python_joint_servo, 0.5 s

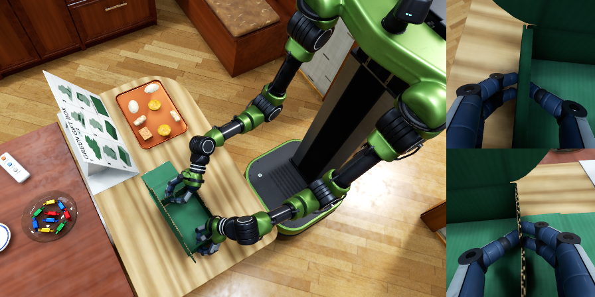R joints -8 11 93 44 -57 65, 705 -80 46, 81 4 -58, 5 -100 0, 0, tips 0 -6 141, 12 7 144, -12 7 144. L joints -3 19 91 38 -75 85, 698 130 36, 56 3 -83, 5 -100 0, 5, tips 0 11 142, 12 -11 144, -12 -11 144. Torso joints 497. Base. Camera 846 356 1319, -29 -36 -88, -85 53 7
right.servo_j([-0.138, 0.194, 1.624, 0.770, -0.987, 1.141])
right.gripper.move(0.000)
right.move_thumb(0.000, -0.006, 0.141)
right.move_index(0.012, 0.007, 0.144)
right.move_middle(-0.012, 0.007, 0.144)
left.servo_j([-0.055, 0.324, 1.581, 0.662, -1.310, 1.486])
left.gripper.move(0.005)
left.move_thumb(0.000, 0.011, 0.142)
left.move_index(0.012, -0.011, 0.144)
left.move_middle(-0.012, -0.011, 0.144)
torso.move(0.497)
base.move(0.000, 0.000, 0.000)

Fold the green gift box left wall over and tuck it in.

right.servo_j([-0.139, 0.180, 1.600, 0.804, -0.936, 1.075])
right.move_thumb(0.000, 0.017, 0.126)
right.move_index(0.012, -0.011, 0.134)
right.move_middle(-0.012, -0.012, 0.134)
left.servo_j([-0.061, 0.223, 1.592, 0.734, -1.019, 1.214])
left.gripper.move(0.004)
left.move_thumb(0.000, 0.010, 0.142)
left.move_index(0.012, -0.010, 0.144)
left.move_middle(-0.012, -0.011, 0.145)
